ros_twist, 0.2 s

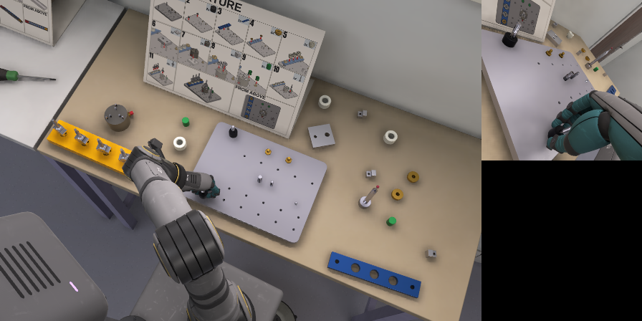R 296 175 37, -1 -1 -100, 43 -90 0, 12, tips 11 29 106, 19 53 106, 3 56 106. Base. Camera 9 -63 1126, 34 16 -93, 44 -90 1

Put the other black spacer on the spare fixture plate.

twist: {linear: {x: 0.000, y: 0.000, z: -0.010}, angular: {x: 0.00, y: 0.00, z: 0.00}}
gripper: {position: 0.000}
thumb: {thumb_x: 0.000, thumb_y: 0.000, thumb_z: 0.000}
index: {index_x: 0.000, index_y: 0.000, index_z: 0.000}
middle: {middle_x: 0.000, middle_y: 0.000, middle_z: 0.000}
cmd_vel: {linear: {x: 0.000, y: 0.000}, angular: {z: 0.00}}
